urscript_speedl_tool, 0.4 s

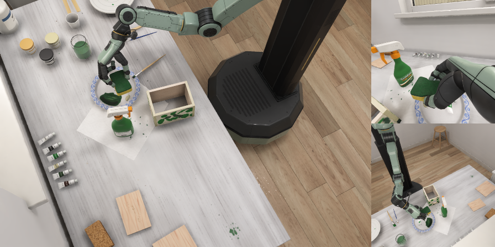R -261 1393 766, 26 80 -53, -90 0 -44, 45, tips 19 20 149, 31 84 150, 8 84 151, -13 49 78. Camera 1510, 1 92 38, 100 -1 0

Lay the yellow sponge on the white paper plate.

speedl(in_tool([-0.088, 0.041, 0.085, 0.04, -0.01, -0.04]), a=5)
rq_move(190)
set_thumb([0.000, 0.000, 0.000])
set_index([0.000, 0.000, 0.000])
set_middle([0.000, 0.000, 0.000])
set_ring([0.000, 0.000, 0.000])
